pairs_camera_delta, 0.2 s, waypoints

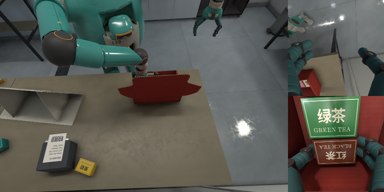R -9 -48 805, 4 51 86, 6 86 -51, 71, tips 0 -44 145, 12 44 147, -12 44 147. L 346 -357 803, 3 51 86, 98 16 -14, 88, tips 0 53 145, 12 -52 147, -12 -52 147. Base. Camera 1491, -4 -51 -86

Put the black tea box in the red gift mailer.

R: position x=+0 y=-2 z=-3 grip=+3 thumb thumb_x=+0 thumb_y=-1 thumb_z=+0 index index_x=+0 index_y=+1 index_z=+0 middle middle_x=+0 middle_y=+1 middle_z=+0 | L: position x=+0 y=+0 z=+0 grip=+1 thumb thumb_x=+0 thumb_y=+0 thumb_z=+0 index index_x=+0 index_y=+0 index_z=+0 middle middle_x=+0 middle_y=+0 middle_z=+0 | base forward=+0 left=+0 turn_left=+0.0
